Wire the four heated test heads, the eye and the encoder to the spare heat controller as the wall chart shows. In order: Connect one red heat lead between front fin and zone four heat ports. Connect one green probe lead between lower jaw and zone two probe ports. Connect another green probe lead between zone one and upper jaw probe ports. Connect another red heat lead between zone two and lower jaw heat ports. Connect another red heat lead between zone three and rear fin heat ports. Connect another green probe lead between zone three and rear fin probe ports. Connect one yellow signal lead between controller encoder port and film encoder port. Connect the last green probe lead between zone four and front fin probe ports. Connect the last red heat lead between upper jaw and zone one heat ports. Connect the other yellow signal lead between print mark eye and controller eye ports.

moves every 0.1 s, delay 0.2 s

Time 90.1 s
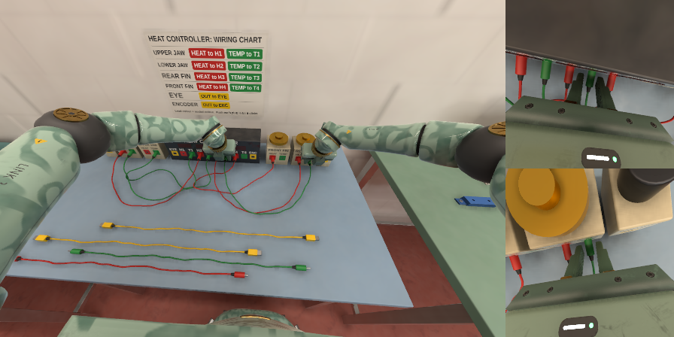C547 R560625371502591542600500494024e595543294 L472623378504591541600500492023e424545307

R498475481500508500507 L483472480501493500507
R497479476500513500500 L474477474500488500500
R496484472500517500500 L467484472499483500500
R496489470500519500500 L464490471499481500500
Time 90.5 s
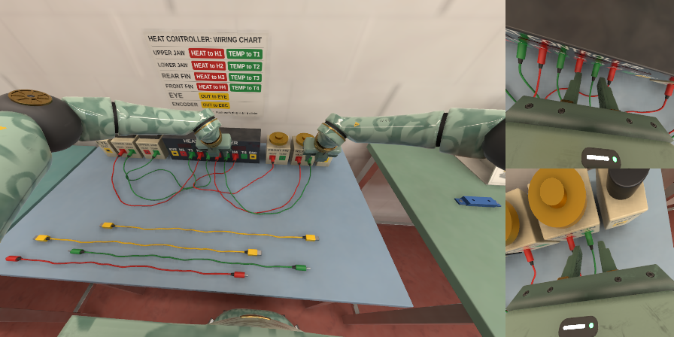C547 R559615363508590542598500480031e599535292 L463613369498591542600500505030e414536305

R496493469499519500500 L463493471499481500500
R495495468499519500500 L461496470500480501500
R494497468500519500500 L461498470500480501500
R494499468500519500500 L461499470499480500500
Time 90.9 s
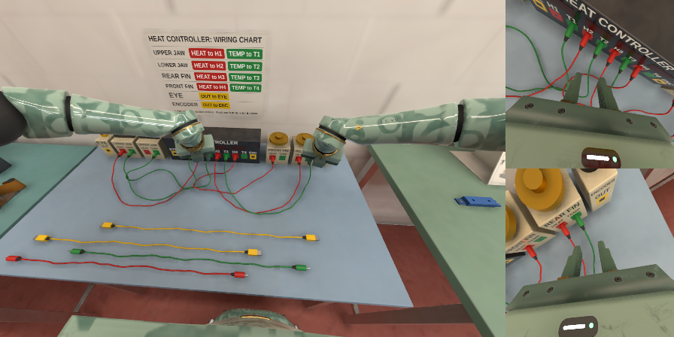C547 R557612350519590538589501454031e599530291 L447610356486591540594500533030e402530298

R494500467499519500500 L460500471499480500500
R494501467499519500500 L460502470499480501500
R494502467499519500500 L460503470500480501500
R494504466499519500500 L460504470500480500500
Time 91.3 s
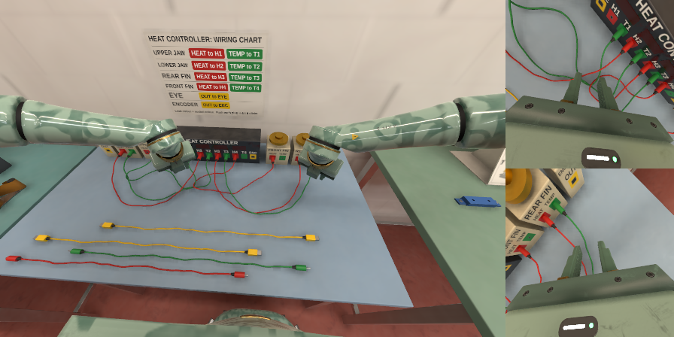C547 R555612336529591531572501431031e597528292 L431610344475591534581500559030e391529291

R493504467500519500500 L460504471500480500500
R493505467500519500500 L460506470499480501500
R493506467499519500500 L460506470499480501500
R494507468499519500500 L461507471500480501500e477511472
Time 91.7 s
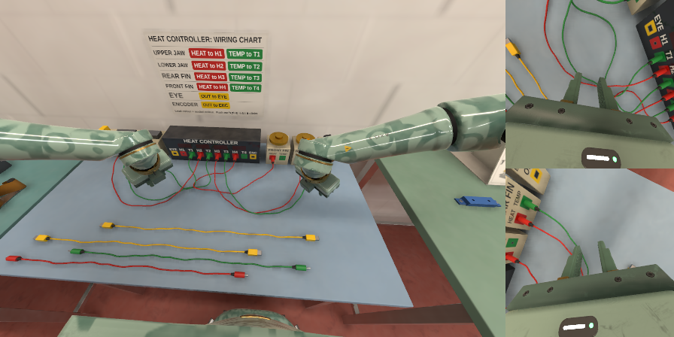C547 R552614324536591523553501415031e594529294 L416612333468591527563500577030e381530281

R493508468500519500500 L461508470500480501500e478516470
R493509468500518500500 L461509470499480501500e480516469
R493510468500518500500 L462509471500481500500e482515467
R494512469499519500500 L462511471500481501500e485513469
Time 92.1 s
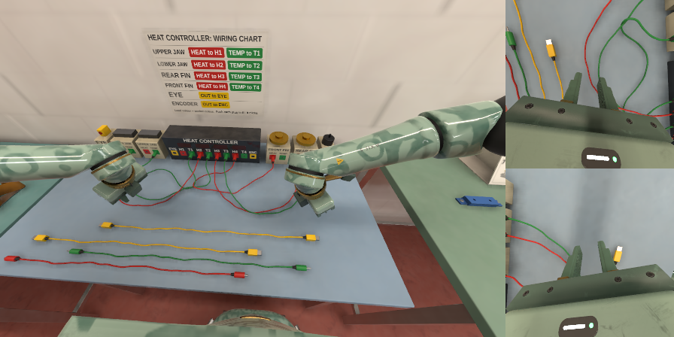C547 R549617310541591512528501404031e591533296 L400615320461591516539500592030e372536267

R494513471499518500500 L464513471500481501500e488514470
R495513476500515500500 L470513476500483501500e491512475
R496512482500512500500 L478511482500487501500
R498507490 L488506490500493500500
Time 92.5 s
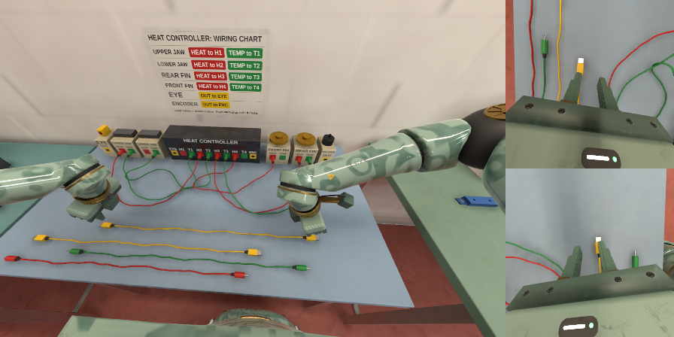C547 R546622297543590500500500400031e589541297 L384621307458591504510500599030e366541254

R500502497500502501500
hold
R500500500500500500500
hold
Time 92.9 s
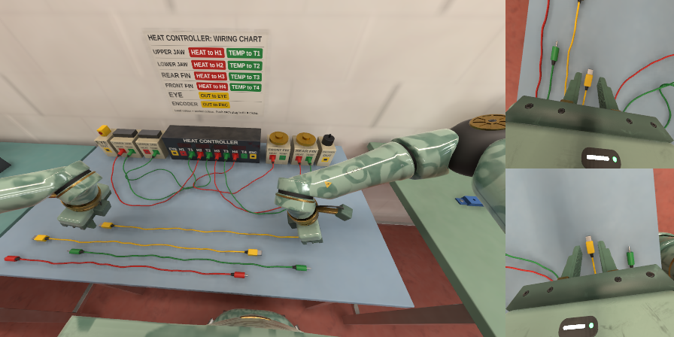C547 R546624295542591499496500400031e589543297 L382622306458591503506500600030e365542252

hold
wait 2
L501500500
hold
hold
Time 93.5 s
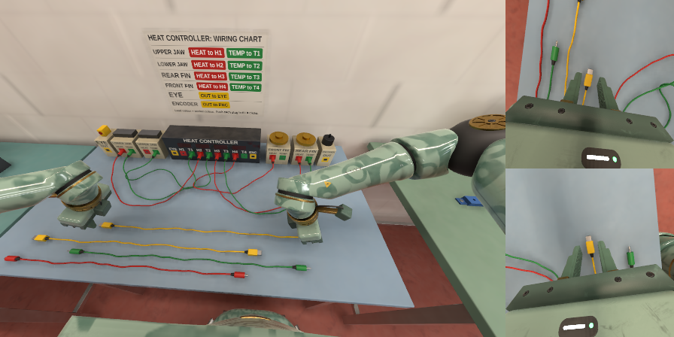C547 R546624295542591499496500400031e588543297 L382622306458591503506500600030e365542252

hold
R500511501500501500500 L502512500
R500522502500502500500 L504525501
R500525502500502500500 L503527501
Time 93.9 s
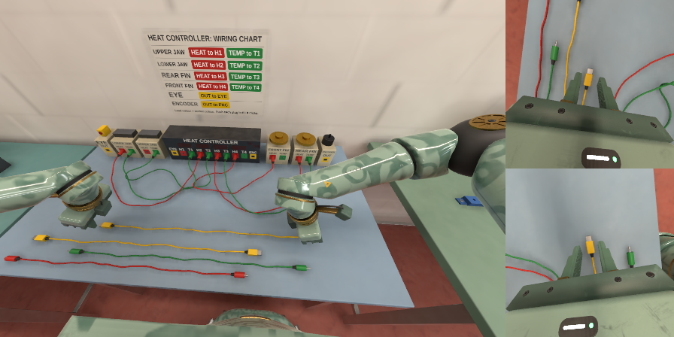C547 R546627296542591498495500400031e588544297 L383626306458591503506500600030e366542254

R500520501 L501521500
R500512499 L501512499
R500506499 L501505499
hold
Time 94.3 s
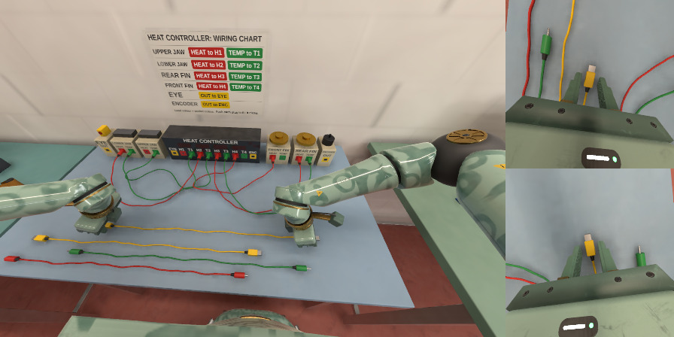C547 R546634296542591497494500400031e587550297 L383634306457590503506500600030e368544259

L500501500
R500499500500500500469 L500501500500500500470
hold
hold
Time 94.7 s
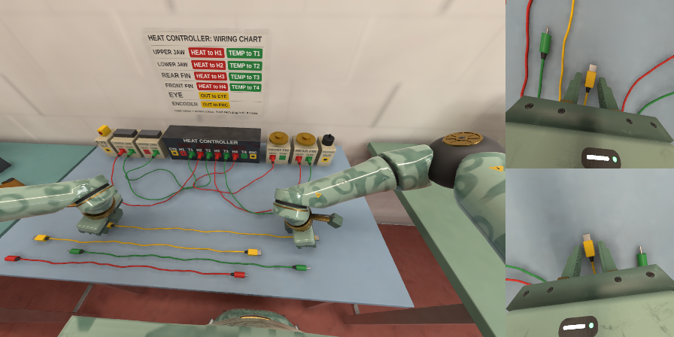C547 R546635296542591498494500400015e587551297 L383634306457590502506500600017e368544259

hold
R500498500 L500498500
R500488500500499500500 L500485501
R500476501500498500500e504485500 L502469502500502500500
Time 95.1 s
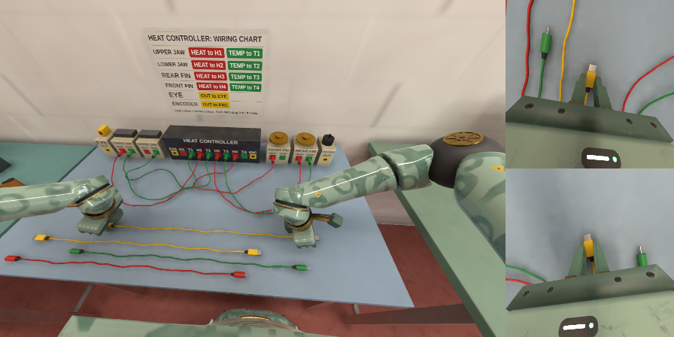C547 R546634296542591497494500400015e587550297 L383634306457590503506500600015e368544259

R502466502500493500500e506477499 L507456503500507500500
R503462503500488500500 L512450506500512501500
R503461505500486500500 L517450509500514501500
R504461508499486499500 L523452512499514500500
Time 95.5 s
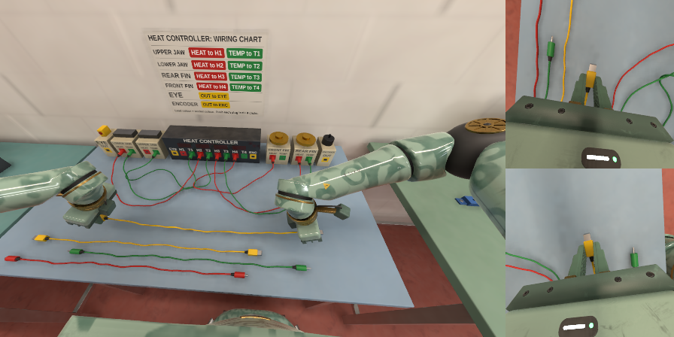C547 R547620298541591504507501400015e589541297 L387615309459591509519499598015e365541253

R506462511499486499500 L529456515499514500500
R507462512500485499500 L534460517500515501500
R508464514500485500500 L538465518500515501500
R510465517500486500500 L541468519500515500500
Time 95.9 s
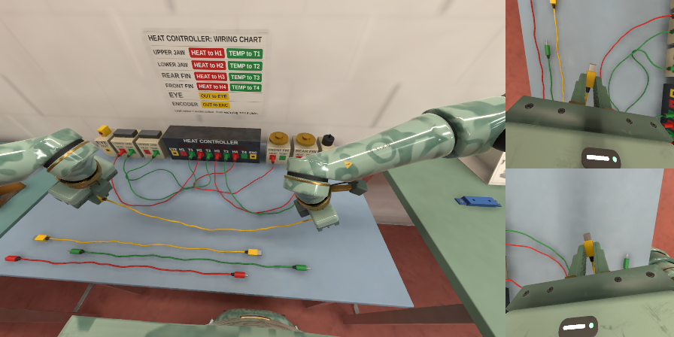C547 R549603302540591512529500404015e593526294 L400597315461590517540500592015e367536257

R512467520500486499500 L544473521500515499500
R513469523500485499500 L546477522500515499500e524479535
R514473526500485500500 L547482522500515499500e526479534
R516477529500486500500 L549485523500515499500e529483534
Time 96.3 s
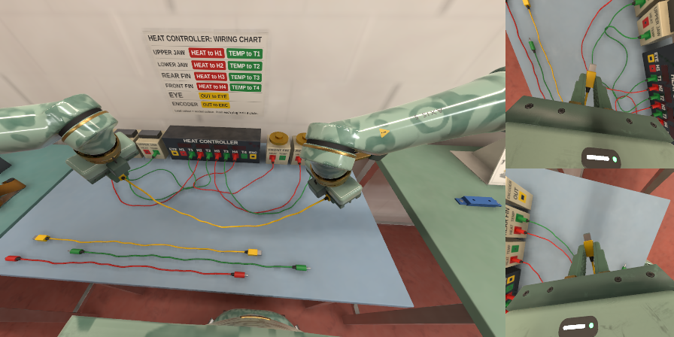C547 R553591310537591519546500411015e599514287 L416587323465590524556500583015e375528271

R518482531500486500500 L550489523500515499500e530490533
R518487533501485500500 L550493523500515499500
R519494534501485500500 L550496524500515499500
R519499534501485500500 L550499524500515500500
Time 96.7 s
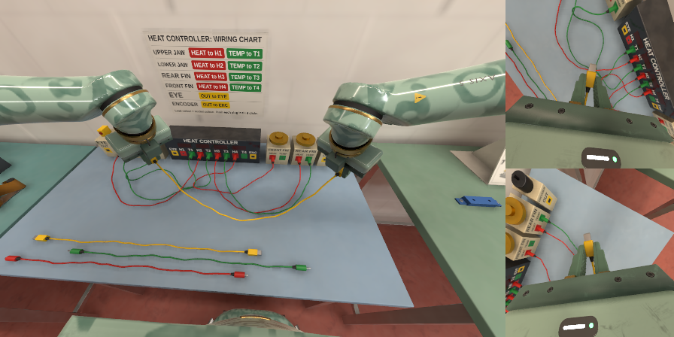C547 R562583325531591528567500426015e606511281 L440581334472591531575500566015e388522286

R518506533501485500500 L550503524501515499500
R517511533501486499500 L550507524501515499500
R516517531500486499500 L549511524501515499500
R515522529500485500500 L547514524500515499500
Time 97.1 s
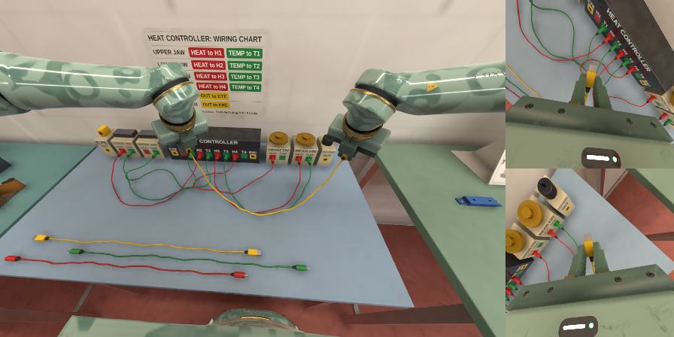C547 R568585338526591533580500439015e610514279 L458582343478591536586501551015e404522297

R513526526501485501500 L546518523500515499500
R511529524501485500500 L545522522501515499500
R508532521501485500500 L542527521501515499500
R506534518501485500500 L539532521501515499500
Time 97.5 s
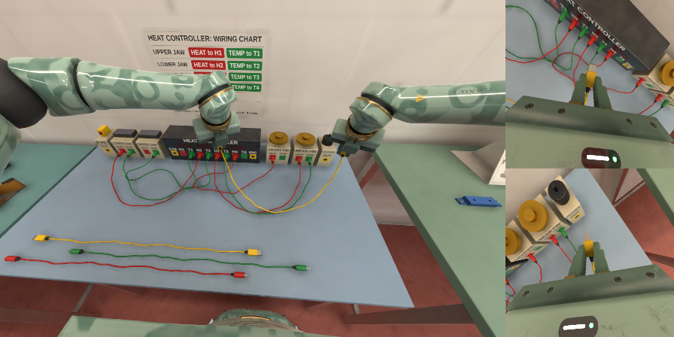C547 R574596350518591538591500458015e612522280 L478590354487591540595501531015e420527305

R505536515500485500500 L534537519501515500500
R504537512500485500500 L530542517501515500500e524535505
R502538510501486501500 L523546515501515499500
R501538508501487501500 L517548512501514499500
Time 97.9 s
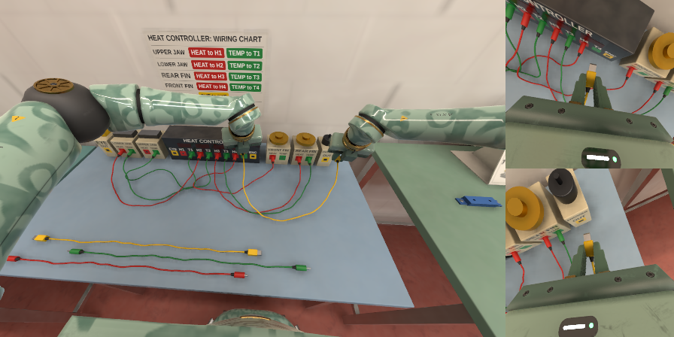C547 R577611357509591541598499480015e613532282 L494605362495591541600501509015e433539309

R500533505500490500500 L509543508501509499500
R499526502500495500500 L503535505501504500500
R498515500500498500500 L500520502501502500500
hold
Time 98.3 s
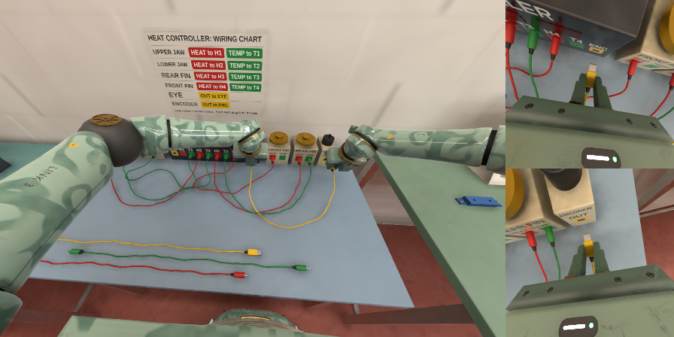C547 R578625360503591542600500494015e612541284 L499623366502591542600500495015e439551308

R499500499
hold
L499501500
hold
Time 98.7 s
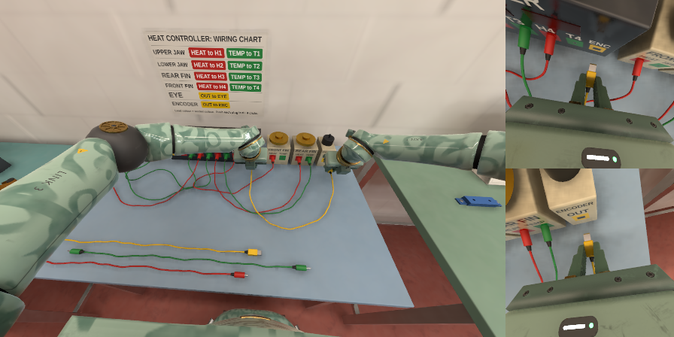C547 R577627360502591542600500494015e611542284 L499624366503590543600500494015e439553308

R499499504 L500500503499500500500
R498499511 L502500509
R499500514 L502501513499501500500
R499500513 L502501513
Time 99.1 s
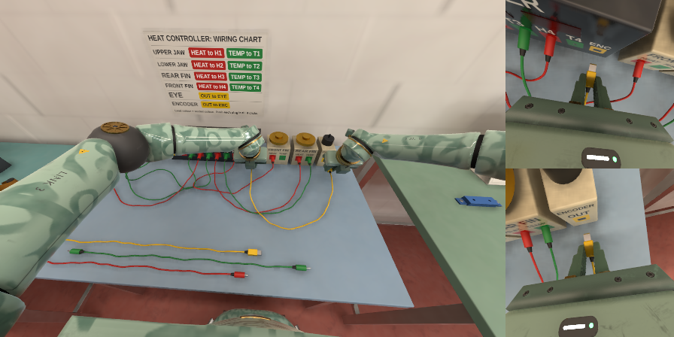C547 R577627363502591542600500494015e610542285 L500625369503591541600500494015e440553308

R500499511 L500499510
R500499509501500500500 L500499508
R501499508502501500500 L500499508501500500500
R501499509502500500500 L501500509502500500500
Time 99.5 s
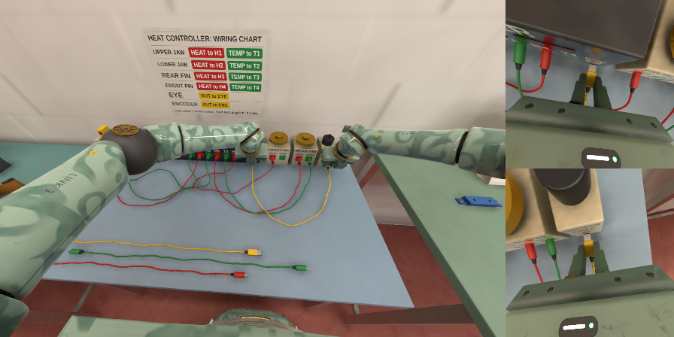C547 R577627368502591542600500494015e606544288 L500625374503591541600500493015e444554308

R501500512502500500500 L500502512
R501500514 L500502513501500500500
R501499513 L500502512
L500502510502500500500
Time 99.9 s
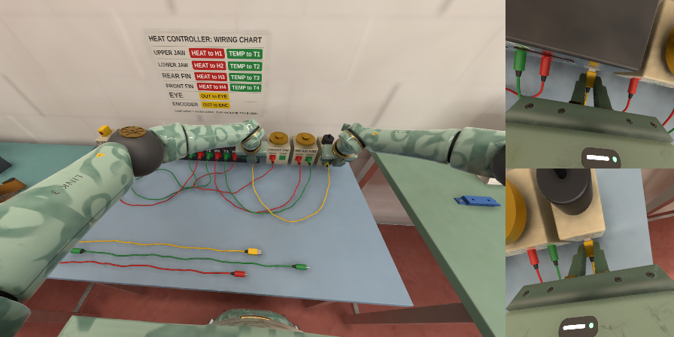C547 R577627371502590543600500494015e604545290 L501624378503591542600500493015e447555309

R501500505 L500502505501500500500
R501500500501500500500 L500501500500500500500
R501499497500500500500 L499501497499500500500
L499501497
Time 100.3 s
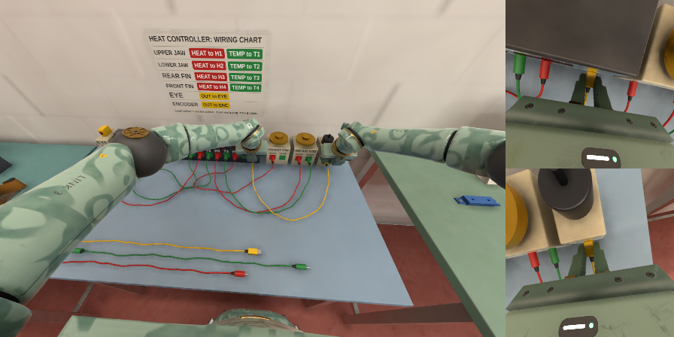C547 R577627370502590543600500494015e604545289 L501624376503591542600500493015e447555307

hold
hold
R500499498500500500510 L499501498500499500510
hold
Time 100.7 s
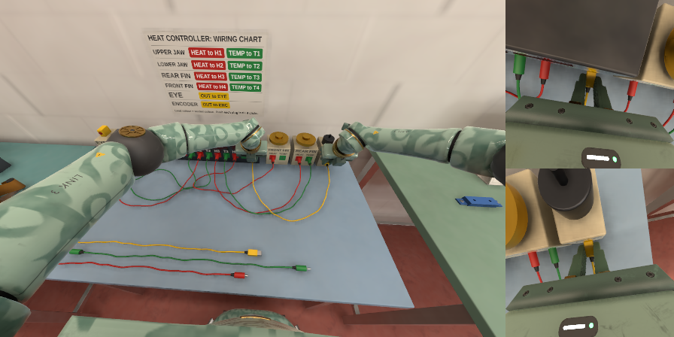C547 R577627370502590543600500494015e605544288 L501624376503591542600500493015e446555307

hold
hold
R500495499 L500495499
R500487498 L500486498
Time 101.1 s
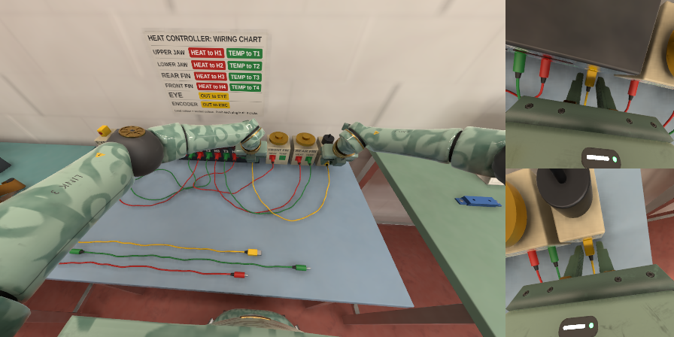C547 R577627370502590543600500494025e605544288 L500625376503591542600500494025e446555308

R498479493500501500500 L495478493
R495475484500503500500 L485473484500499500500
R492477476500508500505 L473475476500494500505
R489482471499512500500 L464480471499488500500e457483497
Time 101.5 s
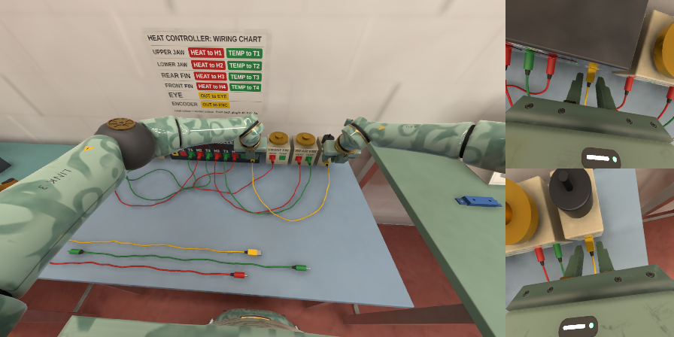C547 R576619367503590543600501492025e608539286 L497617372503591542600500494025e439549308

R488487469499515500500 L458486469499485500500
R487491468500516500500 L455491468500484500500
R486494466500517500500 L453495468500483501500
R486496465499517500500 L453496468499483501500
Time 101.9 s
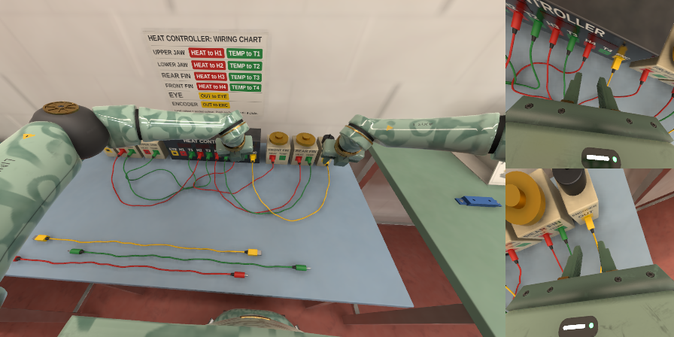C547 R571613354511590542596501472030e611532284 L481611359495591542599499514030e421542306

R485497466499517500500 L453498469499483500500
R485499466499517500500 L453499469499483500500
R485500466499516500500 L452500469499483501500
R485501465499516500500 L452500469499483501500
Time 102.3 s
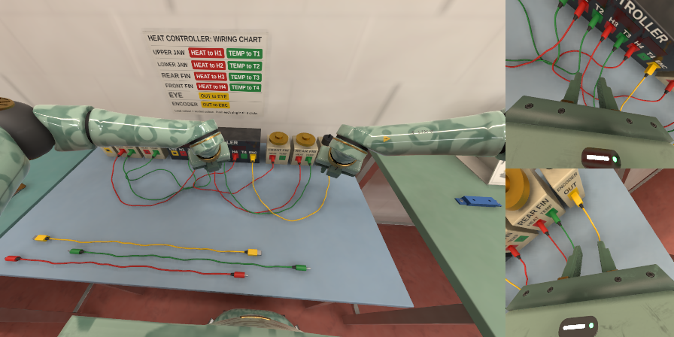C547 R564611338522590536585501447030e609530285 L458610344484591539591499541030e405539300

R484501465500517500500 L452502469499483501500
R484502466500517500500 L452503468500483500500
R484503466499516500500 L452503468500483500500
R484503465499516500500 L452503469499483501500
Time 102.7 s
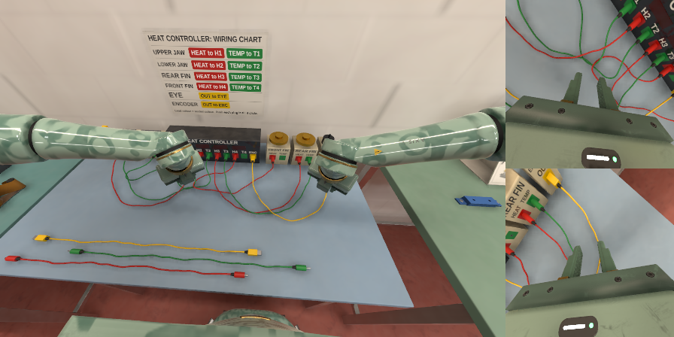C547 R558612323530590530569501428030e604529288 L438611331475591534579499562030e390538290

R484504466500516500500 L453504469499483501500
R485505466500516500500 L452504469500483501500
R484505466499516500500 L452505468500482501500
R484505466499516500500 L452505468500483501500
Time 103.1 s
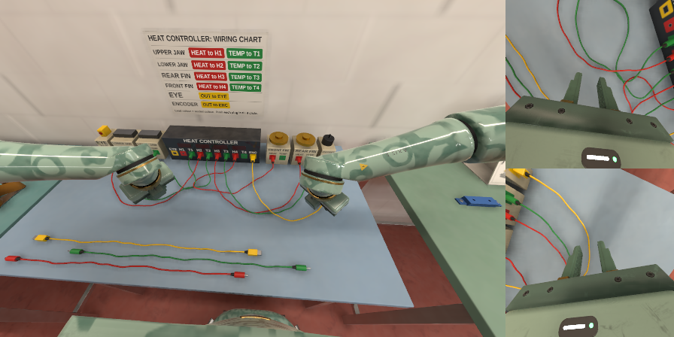C547 R552613310536590523553501415030e597531293 L421612320468591527564499577030e376539275

R484507466499516500500 L452506469500483501500
R484507466500516500500e482520509 L452507469499483501500
R484508467500516500500 L453507468499483501500
R484509467500516500500 L453508468500483501500
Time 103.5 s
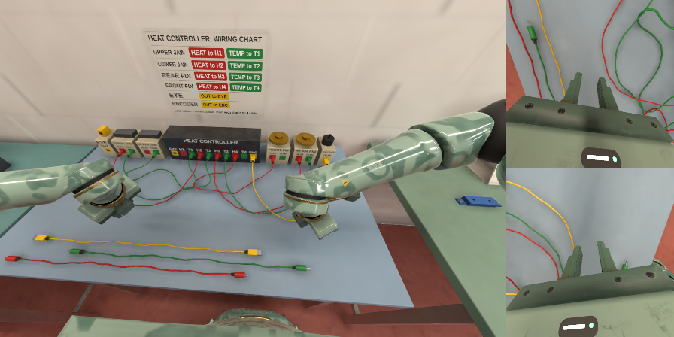C547 R544616294541591512528501404030e589537297 L398615304462591517540500592030e366541255

R484510467500517500500 L454509468500483501500
R484511467500516501500 L454511469500483501500
R486512471499515501500 L458511472500485501500
R489511477499512500500 L467510477500488501500e499498474
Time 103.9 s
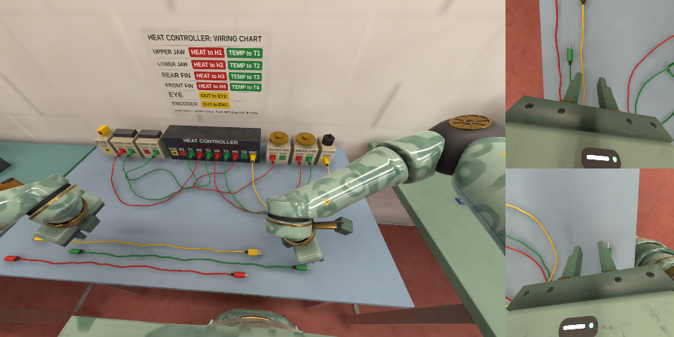C547 R538620282542591504507501400030e581547299 L381619293459591508519500598030e363545234

R494509484500508500500 L479508484500492501500e499494487
L490504492
hold
R500500500
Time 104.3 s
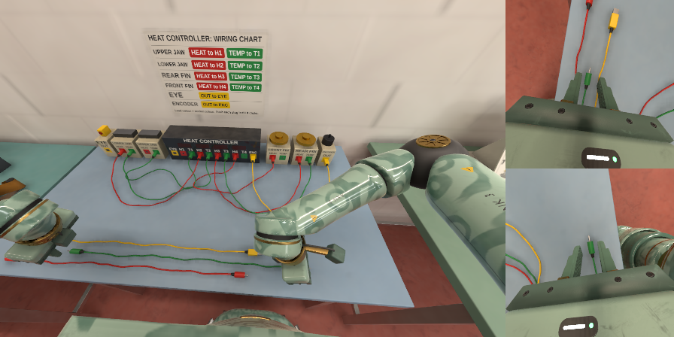C547 R535624275542591498494501400030e577554299 L372623286458591503506500600030e363544226

hold
R500506501 L502507501
R500517502 L504519502
R500523502500501500500 L504526502500501500500
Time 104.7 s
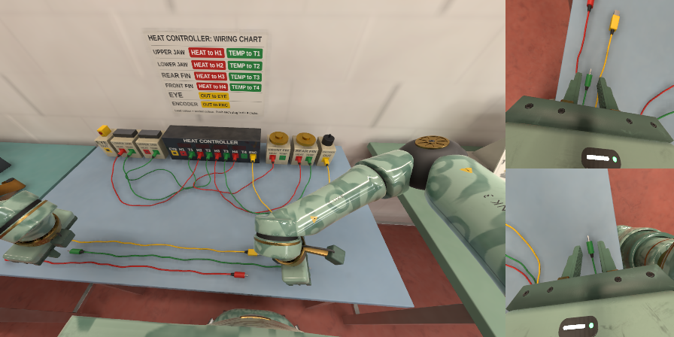C547 R535626275542591498494500400030e577555299 L372625286458591503506500600030e363544227

R500522501 L502524501
R500516500e501514496 L501517500
R500509500e501509497 L501509500
R500504500
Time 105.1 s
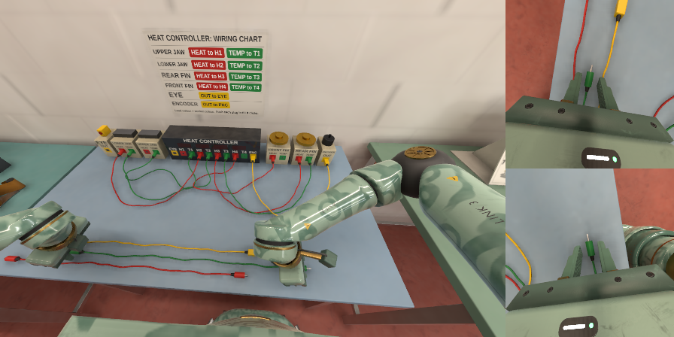C547 R535634276542591497493500400030e577561298 L372634287457590503507500600030e363544234

hold
L500501499500500499500
R500500500500500500470 L500501499500500499470
hold
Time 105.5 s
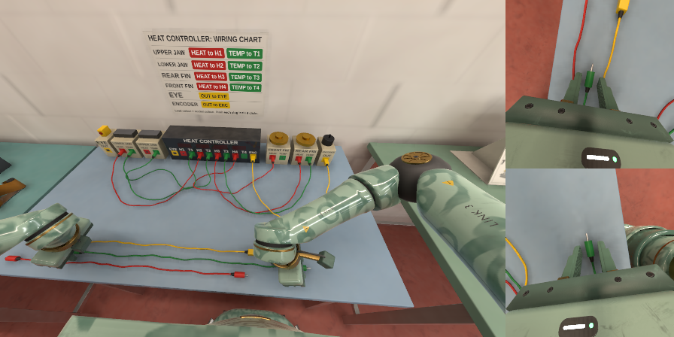C547 R535635276542591498494500400030e577562298 L372635287458590503507500600030e363545235

hold
hold
R500498500 L500498501
R500488500 L501485501
